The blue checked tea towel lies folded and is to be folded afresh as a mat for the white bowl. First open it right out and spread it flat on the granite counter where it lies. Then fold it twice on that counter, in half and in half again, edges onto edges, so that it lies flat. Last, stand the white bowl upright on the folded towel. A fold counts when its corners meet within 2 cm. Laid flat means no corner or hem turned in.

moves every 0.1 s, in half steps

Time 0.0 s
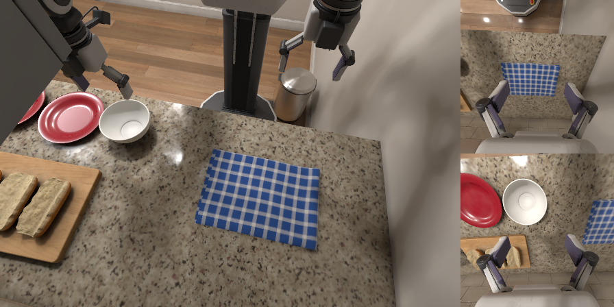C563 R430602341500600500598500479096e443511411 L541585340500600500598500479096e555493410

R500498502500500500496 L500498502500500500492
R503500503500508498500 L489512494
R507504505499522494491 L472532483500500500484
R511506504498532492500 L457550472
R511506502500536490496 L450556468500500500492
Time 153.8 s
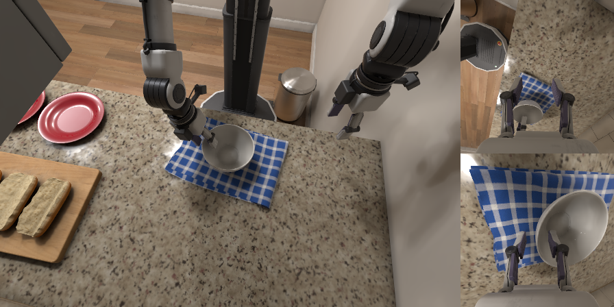C563 R484644333530595500591471469042e466537391 L565611328500600500514500401055e577500383

R486458503
R482446504
R478434505
R473428506
R458430513
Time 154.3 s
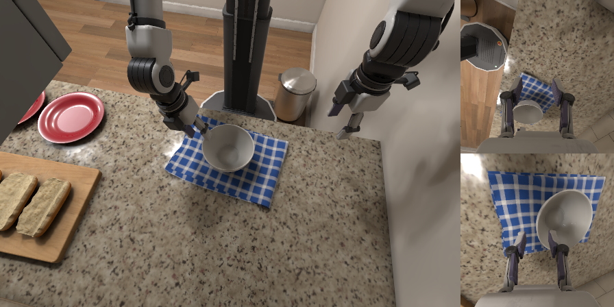C563 R479631333530595500591471469042e465527394 L566611328500600500514500401055e577500383

R439436521
R418448530
R402456537
R391468544
R387476547
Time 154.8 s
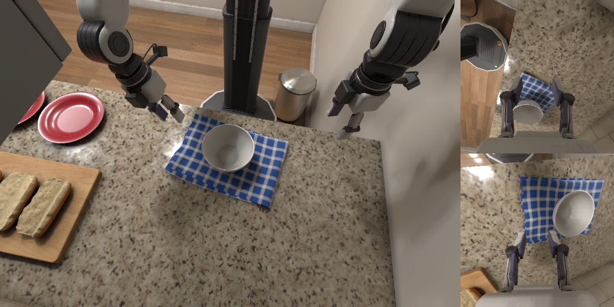C563 R460619340531595500590470469042e452514399 L565611328500600500514500401055e577500383

R388486550
R390490550
R396494549
R403496543
R422498535
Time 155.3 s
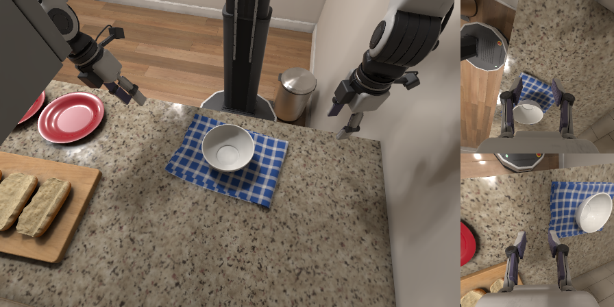C563 R436617350531595500590470469042e430508405 L565611328500600500514500401055e578500383

R442500527
R468500515
hold
hold
hold
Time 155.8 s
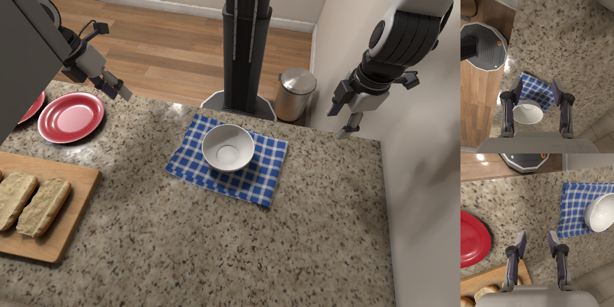C563 R428617353531595500591471469042e423508407 L565611328500600500514500401055e577500383

hold
hold
hold
hold
hold
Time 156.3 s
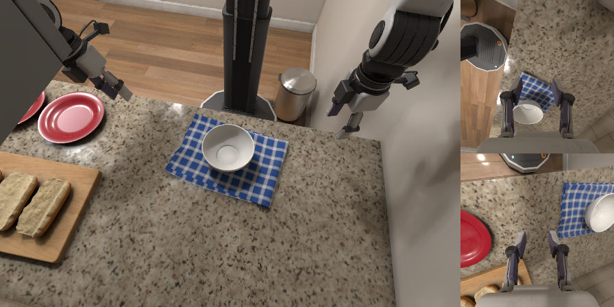C563 R428617353530595500591471469042e423508407 L565611328500600500514500401055e577500383

hold
hold
hold
